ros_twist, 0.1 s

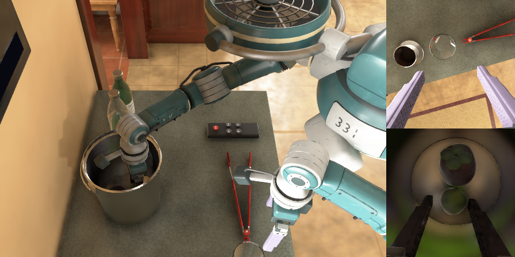R 420 -372 48, 9 0 -100, -41 -91 -4, 53. L 350 -18 248, -2 -10 -99, -82 -57 7, 80. Camera 703 121 946, -46 -46 -76, -71 71 0

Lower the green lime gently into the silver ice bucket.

right_twist: {linear: {x: 0.036, y: -0.012, z: 0.161}, angular: {x: -0.11, y: -0.29, z: -0.05}}
right_gripper: {position: 0.053}
left_twist: {linear: {x: 0.000, y: 0.000, z: 0.000}, angular: {x: 0.00, y: 0.00, z: 0.00}}
left_gripper: {position: 0.080}
